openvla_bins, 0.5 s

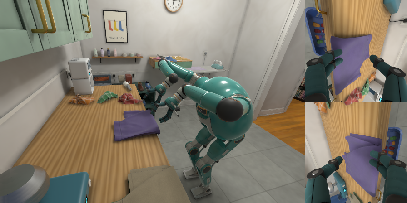R -25 -9 1012, -74 66 14, 63 61 47, 65, tips 0 -42 146, 12 41 146, -12 40 146. L 29 88 820, -73 67 11, -62 -59 -51, 66, tips 0 42 146, 12 -41 147, -12 -41 147. Base. Camera 1433, 3 -90 -44

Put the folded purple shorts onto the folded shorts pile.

143 155 140 129 140 132 132 128 128 128 128 128 128 128 128 128 144 154 138 128 118 120 133 128 128 128 128 128 128 128 128 128 128 128 128
